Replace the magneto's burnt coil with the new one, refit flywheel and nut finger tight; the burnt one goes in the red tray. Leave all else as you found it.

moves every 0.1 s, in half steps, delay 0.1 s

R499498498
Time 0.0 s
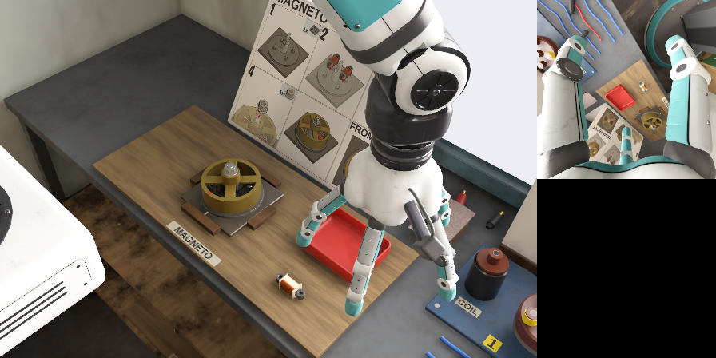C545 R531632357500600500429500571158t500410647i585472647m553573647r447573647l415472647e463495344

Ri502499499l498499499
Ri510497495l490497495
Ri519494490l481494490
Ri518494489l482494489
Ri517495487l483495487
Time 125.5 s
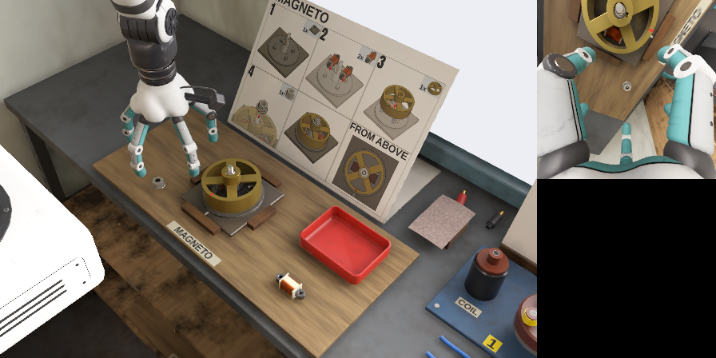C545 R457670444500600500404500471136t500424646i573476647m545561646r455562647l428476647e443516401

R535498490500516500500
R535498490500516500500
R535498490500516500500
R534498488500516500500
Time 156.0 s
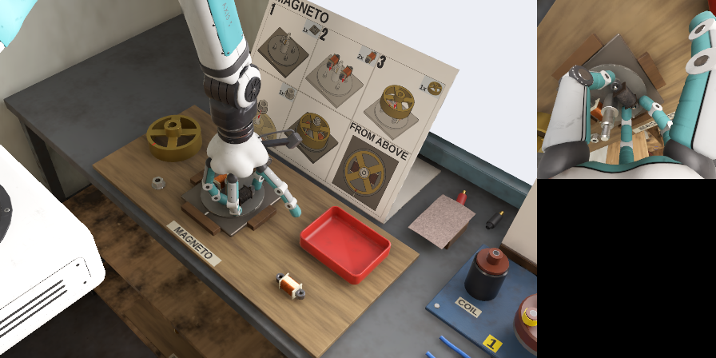C545 R485691433500600499429500429047t500460647i606466634m516523648r484522648l394466633e465533403

Rt500508497m495494499r504494499
Rt500508497m496495498r505493498
Rm495493496r505493497
Rt500507497r505493496
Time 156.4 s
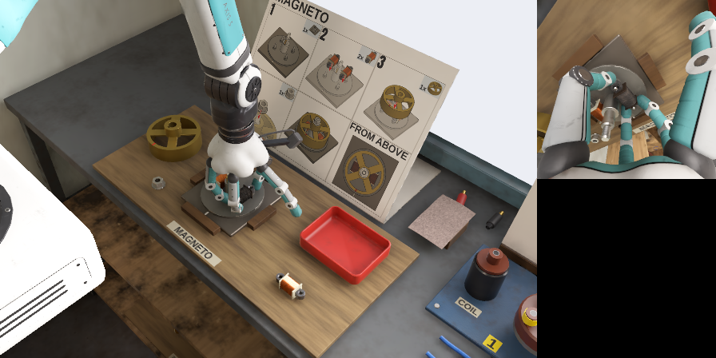C545 R485691433500600499429499429040t500461647i606466634m514519648r487518648l394466633e465533403

Rm495494496r504495497
Rm494495496r503498497
Rr503500498
Rt500509498m493497496r503501498
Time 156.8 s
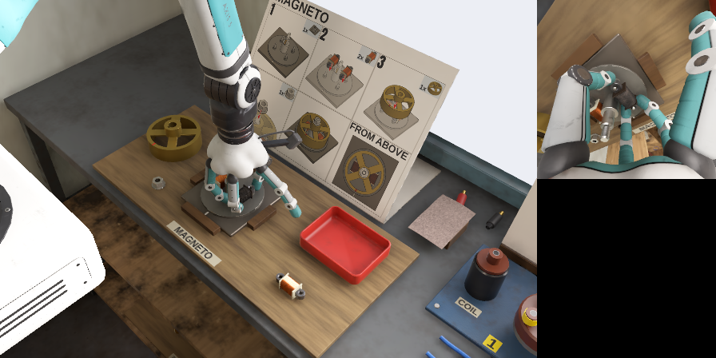C545 R485691432500600499429500429040t500461646i606466634m514518646r486518646l394466633e465533403

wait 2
R498496496
hold
R498494496
R498492496
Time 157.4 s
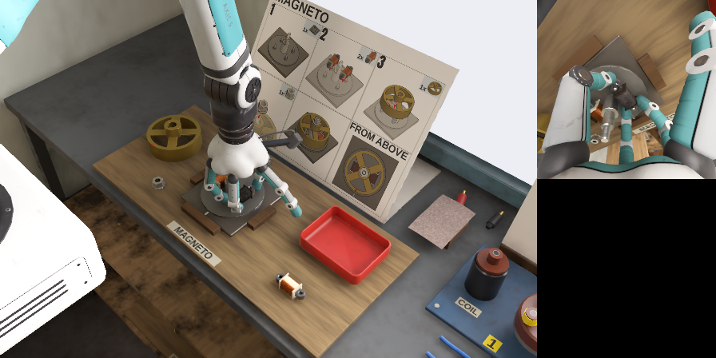C545 R485691433500600499429500429040t500462646i606466634m513519646r486519646l394466633e465533403

R498492496
R498492496
hold
R498494496
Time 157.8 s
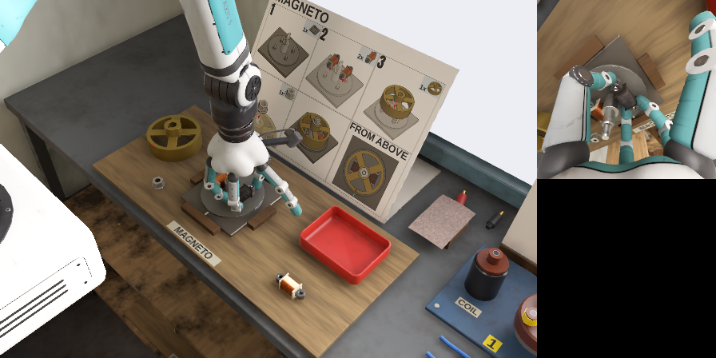C545 R485690433500600499429500429040t500462646i606466634m513519646r486519646l394466633e465532402

R498494496
R497492495
hold
hold
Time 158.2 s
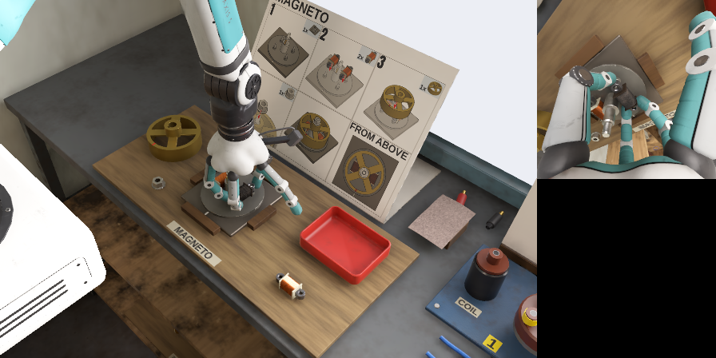C545 R485689433500600499429500429040t500462646i606466634m513519646r486519646l394466633e465531402

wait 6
R498494496
R498492496
R498490496
R498490496
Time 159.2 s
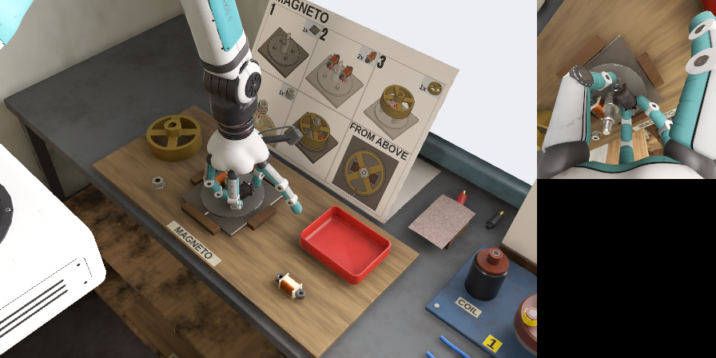C545 R485689433500600499429500429040t500462646i606466634m513519646r486519646l394466633e464531402

R498490496
R498490496
R499490498
R501492497
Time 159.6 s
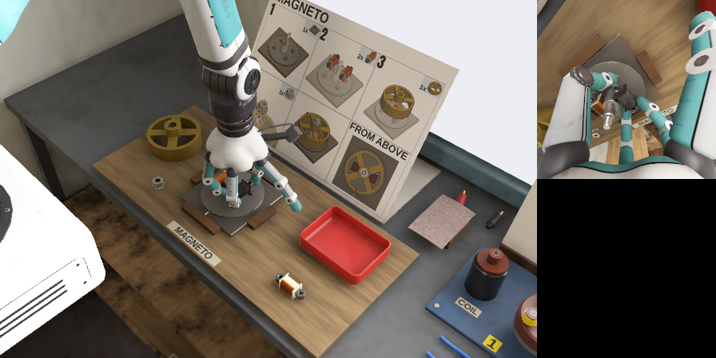C545 R485687432500600499429500429041t500463646i606466634m512520646r485520646l394466633e464530401

R501492497
R501490497
R499490498
R499490498
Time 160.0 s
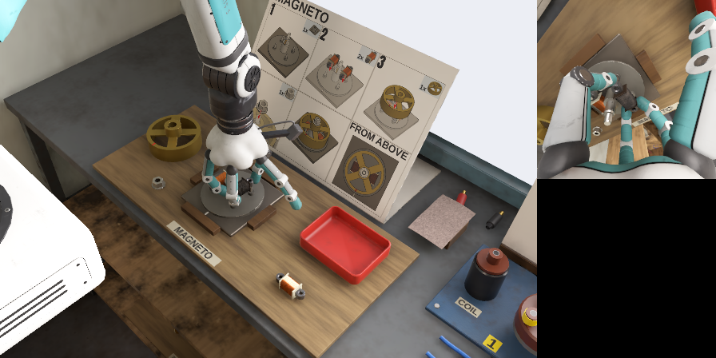C545 R485686432500600499429500429041t500463646i606466634m512520646r485520646l394466633e464528401

hold
hold
R501498497
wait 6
R501492497
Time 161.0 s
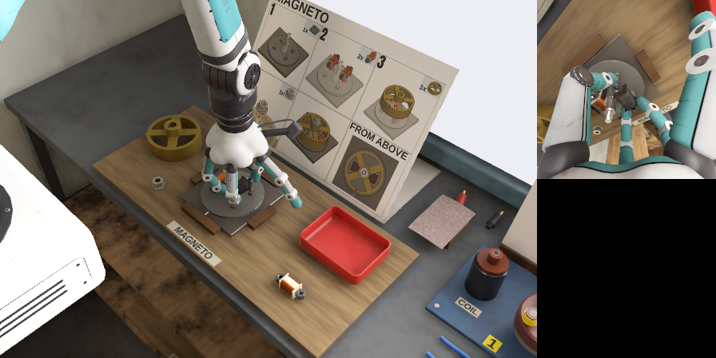C545 R485685432500600499429500429041t500463646i606466634m512520646r485520646l394466633e464528400

R503488496
R504484494
R503482492
R505478491500502500500
